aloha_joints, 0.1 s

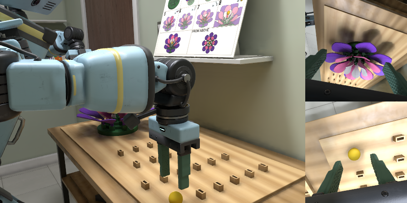R joints 130 107 -105 109 86 -87 3, 309 -593 81, 0 0 -100, 1 100 0, 55. L joints 106 64 -58 127 108 -85 -21, 401 203 225, 2 -44 -90, 100 8 -2, 110. Torso joints 378. Base. Camera 4 -1014 351, 52 83 -21, 84 -53 -4
[1.849, 1.110, -1.013, 2.215, 1.888, -1.489, -0.361, 1.00, 2.277, 1.872, -1.832, 1.910, 1.494, -1.522, 0.056, 0.50, 0.378, 0.000, 0.000, 0.000]

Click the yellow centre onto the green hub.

[1.850, 1.110, -1.012, 2.215, 1.889, -1.491, -0.360, 1.00, 2.253, 1.859, -1.910, 1.883, 1.466, -1.422, 0.041, 0.50, 0.378, 0.000, 0.000, 0.000]
